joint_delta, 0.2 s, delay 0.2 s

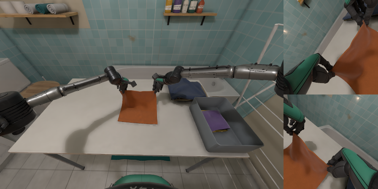R joints 101 34 -122 85 77 -28 52, 594 -90 130, -5 19 -98, 97 26 1, 0, tips 14 42 124, 22 51 126, 4 48 126, -12 47 122, -27 49 110. L joints 73 36 -81 89 44 -62 39, 593 121 128, 4 17 -99, -95 30 1, 0, tips 16 -41 124, 22 -52 126, 8 -51 125, -12 -47 122, -28 -49 109. Torso joints 316. Base. Head 0 41. Camera 109 0 576, 71 0 -70, 0 -100 0

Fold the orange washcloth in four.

R478476514442545504444500t508541474i497474486m502486492r500500500l500500500 L501475503448505519477500t506457473i496528486m497513493r500500500l500500500 B500500500
